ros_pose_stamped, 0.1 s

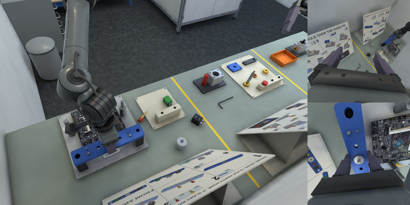R 309 -485 941, 0 1 -100, -98 17 0, 50. L 495 107 1239, 32 -68 -66, -84 -53 15, 94. Base. Camera 618 -595 1563, -45 43 -79, 62 78 7
right_pose: {position: {x: 0.3094, y: -0.4850, z: 0.9408}, orientation: {x: -0.643, y: 0.766, z: 0.003, w: 0.005}}
right_gripper: {position: 0.0498}
left_pose: {position: {x: 0.4949, y: 0.1073, z: 1.2389}, orientation: {x: 0.812, y: -0.413, z: 0.324, w: 0.254}}
left_gripper: {position: 0.0940}
base: {forward: 0.0000, left: 0.0000, turn_left: 0.000}

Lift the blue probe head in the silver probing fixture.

right_pose: {position: {x: 0.3098, y: -0.4858, z: 0.9403}, orientation: {x: -0.643, y: 0.766, z: 0.002, w: 0.004}}
right_gripper: {position: 0.0398}
left_pose: {position: {x: 0.4950, y: 0.1072, z: 1.2389}, orientation: {x: 0.812, y: -0.413, z: 0.324, w: 0.254}}
base: {forward: -0.0001, left: 0.0000, turn_left: 0.000}
